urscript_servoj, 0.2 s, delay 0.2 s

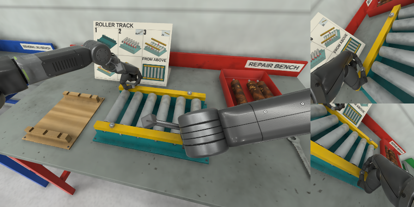R joints 116 19 -104 126 63 -88 114, 413 -15 69, 1 1 -100, 100 -8 1, 5, tips 17 33 106, 18 61 108, 6 45 62, -10 43 56, -22 42 51. L joints 110 45 -107 78 102 -46 -4, 640 233 68, 0 0 -100, -83 57 0, 5, tips 18 -33 106, 19 -61 108, 6 -45 63, -10 -43 56, -22 -42 51. Torso joints 191. Base. Camera 154 19 470, 70 16 -70, 20 -98 -3
servoj([2.0215, 0.3349, -1.8126, 2.2056, 1.1055, -1.5326, 1.9976]) # right
rq_move(242) # right
set_thumb([0.017, 0.033, 0.106]) # right
set_index([0.018, 0.061, 0.108]) # right
set_middle([0.006, 0.045, 0.062]) # right
set_ring([-0.010, 0.043, 0.056]) # right
set_little([-0.022, 0.042, 0.051]) # right
servoj([1.9205, 0.7904, -1.8671, 1.3664, 1.7847, -0.8037, -0.0763]) # left
rq_move(242) # left
set_thumb([0.018, -0.033, 0.106]) # left
set_index([0.019, -0.061, 0.108]) # left
set_middle([0.006, -0.045, 0.063]) # left
set_ring([-0.010, -0.043, 0.056]) # left
set_little([-0.022, -0.042, 0.051]) # left
set_torso([0.191])
set_base([0.000, 0.000, 0.0000])

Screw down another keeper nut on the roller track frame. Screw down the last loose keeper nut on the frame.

servoj([2.0180, 0.1861, -1.7810, 2.0673, 1.3114, -1.7704, 2.3774]) # right
rq_move(255) # right
set_thumb([0.018, 0.038, 0.104]) # right
set_index([0.019, 0.056, 0.105]) # right
set_middle([0.006, 0.045, 0.063]) # right
set_little([-0.021, 0.042, 0.051]) # right
servoj([1.8151, 0.7168, -1.6969, 1.1038, 2.1133, -1.0541, -0.8050]) # left
rq_move(255) # left
set_thumb([0.018, -0.039, 0.104]) # left
set_index([0.019, -0.056, 0.105]) # left
set_little([-0.021, -0.041, 0.051]) # left
set_torso([0.187])
set_base([0.000, 0.000, -0.0001])
